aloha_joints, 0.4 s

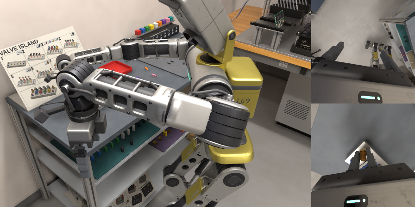R joints 82 15 -83 38 -99 87 8, 613 -189 51, 0 0 -100, 26 -97 0, 21. L joints -14 124 28 95 124 -96 20, 385 383 317, 0 0 -100, 0 -100 0, 110. Torso joints 385. Base. Camera 232 852 805, 0 -81 -59, -100 0 1
[-0.250, 2.168, 0.487, 1.658, 2.164, -1.678, 0.344, 1.00, 1.430, 0.265, -1.454, 0.664, -1.721, 1.513, 0.132, 0.19, 0.385, 0.000, 0.000, 0.000]

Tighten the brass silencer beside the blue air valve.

[-0.246, 2.172, 0.490, 1.650, 2.169, -1.688, 0.341, 1.00, 1.419, 0.267, -1.400, 0.674, -1.766, 1.539, 1.068, 0.14, 0.381, 0.000, 0.000, 0.000]
